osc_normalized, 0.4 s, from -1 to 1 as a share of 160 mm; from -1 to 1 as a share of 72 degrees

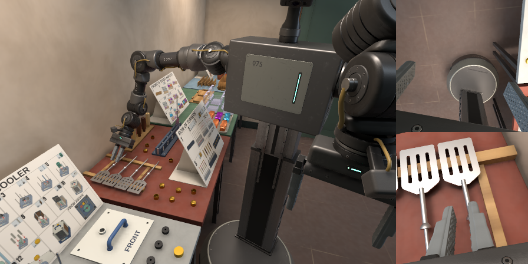R 323 -656 56, 65 7 -76, 23 -97 12, 17. L 581 252 465, 0 0 -100, 0 -100 0, 110. Camera 917 219 747, -74 -48 -47, -56 83 3

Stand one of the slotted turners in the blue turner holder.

[0.089, -0.007, -0.020, -0.030, -0.029, 0.016, 0.70, 0.000, 0.000, 0.000, 0.000, 0.000, 0.000, -1.00]
